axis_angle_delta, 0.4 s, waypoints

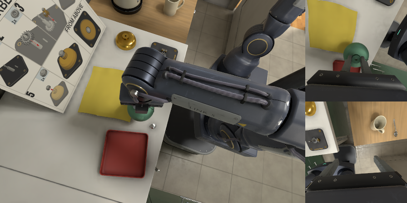R 354 -270 197, 0 0 -100, 0 -100 0, 110. L 414 248 120, 0 -1 -100, -95 -30 0, 27. Base. Camera 384 379 598, 0 -31 -95, -93 -34 11

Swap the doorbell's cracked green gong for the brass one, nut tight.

right position: 0.0 0.0 0.0
left position: 0.0 14.9 -2.1; rotation: 1.00 -0.01 0.08 0.2; gripper: 0.0
base: 0.0 0.0 0.0
